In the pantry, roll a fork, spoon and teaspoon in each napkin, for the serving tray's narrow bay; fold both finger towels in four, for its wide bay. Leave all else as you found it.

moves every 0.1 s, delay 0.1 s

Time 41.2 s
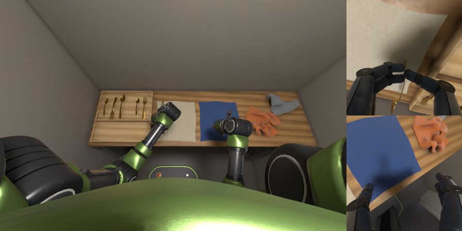C566 R578694314542589516585467460126t500425646i512574647m488574647e554649214 L489717334505598521401508487000t500508628i512493630m488494629e455654254 E500566

L549508485501500500500
L549511485501500501500
L546516486501500502500
L537519488501500503500
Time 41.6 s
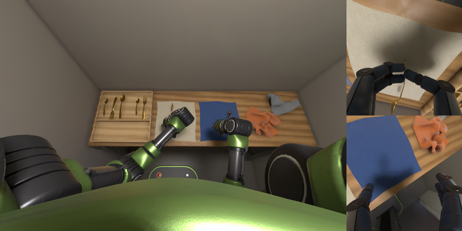C566 R577694314542589516585467460126t500425646i512574647m488574647e554649214 L505720330505597522401507487000t500508628i512493630m488494629e461653258 E500566

L526519491501499504500
L515513494
hold
hold
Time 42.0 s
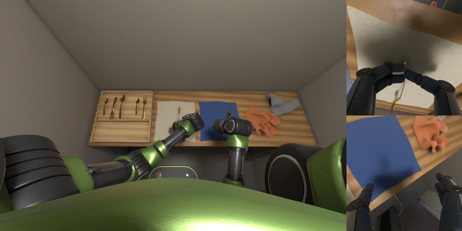C566 R577694314542589516586467460126t500425646i512574647m488574647e554649214 L515726327500597523401503487000t500508628i512493630m488494629e468652262 E500566

hold
hold
hold
hold
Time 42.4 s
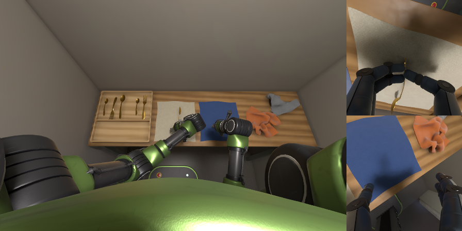C566 R578694314542589516586467460126t500425646i512574647m488574647e554649214 L516727327500597523401503486000t500508628i512493630m488494629e469651263 E500566

L499500499
L500501499499500500500
L500502499
L500503500498500500500
L499503500
L499504500498500500500t500493497i500506498m500509492
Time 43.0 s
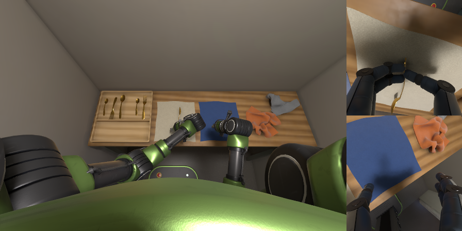C566 R577694314542589516586467460126t500425646i512574647m488574647e554649214 L516727327500598521401503486000t500508628i512493630m488494629e469651263 E500566

L499504499498500500500
L499505499498500500500
L499499499500500500500
L499499499500500500500
